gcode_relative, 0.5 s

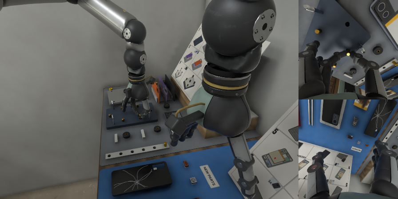R 398 -220 193, 0 0 -100, 0 100 0, 126, tips 0 -75 145, 23 74 147, 0 74 147, -23 74 147. L 470 161 39, -1 0 -100, 19 -98 0, 4, tips 0 12 144, 23 -78 145, 0 -10 146, -23 -78 145. Base. Camera 188 -349 464, 46 71 -53, 82 -57 -5

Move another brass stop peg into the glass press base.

T2 G91 G1 X-1.8 Y-0.2 Z-1.9 A0.0 B0.0 C0.0 S0.0
